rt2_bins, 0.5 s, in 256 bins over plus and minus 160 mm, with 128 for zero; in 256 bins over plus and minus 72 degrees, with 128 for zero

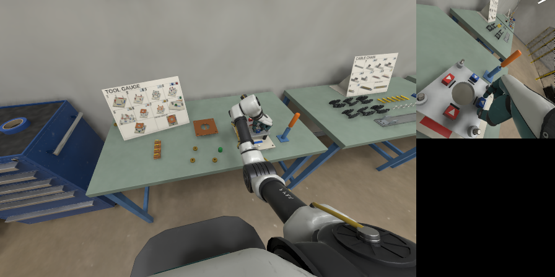R 554 -412 949, 0 0 -100, 4 -100 0, 16, tips 16 25 124, 15 67 125, 7 45 63, -10 42 57, -22 41 52. Base. Head -12 48. Camera 75 -20 1502, 64 -14 -75, -21 -98 0

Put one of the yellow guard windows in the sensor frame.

0 128 128 154 128 128 128 202 128 128 128 128 129 128 128 127 135 128 127 132 129 127 133 128 128 128 128 128
